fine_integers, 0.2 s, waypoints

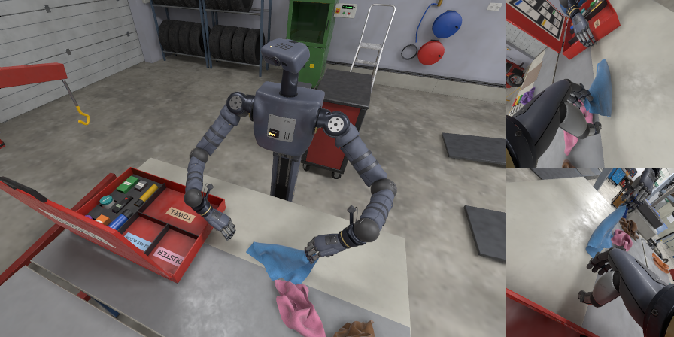R 505 -113 67, 0 5 -100, -5 100 4, 50, tips 15 14 124, 21 80 125, 4 80 125, -13 80 121, -28 82 109. L 503 297 151, 1 0 -100, -27 96 0, 49, tips 15 -15 124, 21 -79 125, 4 -79 125, -12 -79 122, -28 -82 110. Base. Camera 1011 228 982, -69 -28 -67, -38 92 1
50508,-11262,6657,-803,31344,706,5032,1467,1431,12437,2098,7961,12535,373,7965,12517,-1276,8036,12149,-2783,8235,10933,50289,29667,15146,-4313,31014,-43,4907,1504,-1509,12398,2094,-7890,12520,423,-7942,12547,-1245,-7924,12189,-2793,-8152,10971,0,0,0

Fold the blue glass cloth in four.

50062,-11230,6657,-723,31359,732,5133,1456,1418,12437,2094,7965,12536,378,7978,12515,-1274,8070,12151,-2774,8231,10929,49969,31483,16146,-5270,30938,42,4968,1514,-1413,12400,2084,-7912,12524,427,-7884,12545,-1242,-7958,12191,-2786,-8180,10967,0,-1,3
